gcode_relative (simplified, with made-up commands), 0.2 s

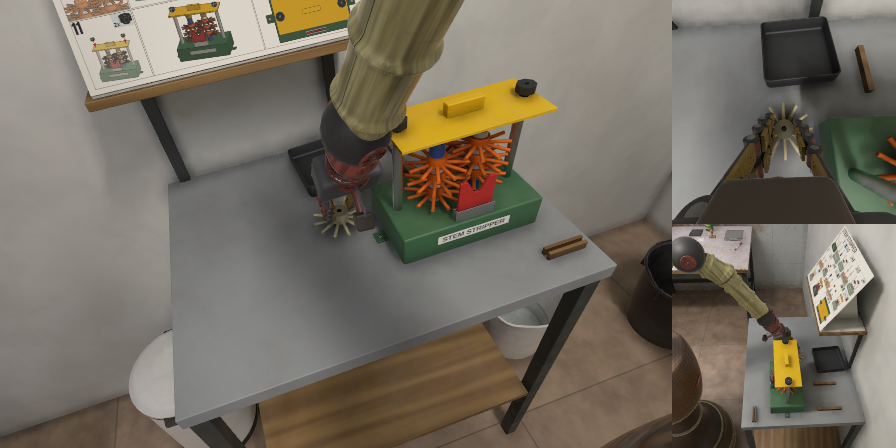R 664 182 51, 52 4 -86, 7 -100 0, 30. Base. Camera 125 263 545, 70 -9 -71, -24 -97 -11

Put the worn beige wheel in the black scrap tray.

G91 G1 X0.0 Y0.0 Z0.0 A0.0 B0.0 C0.0 S19.9
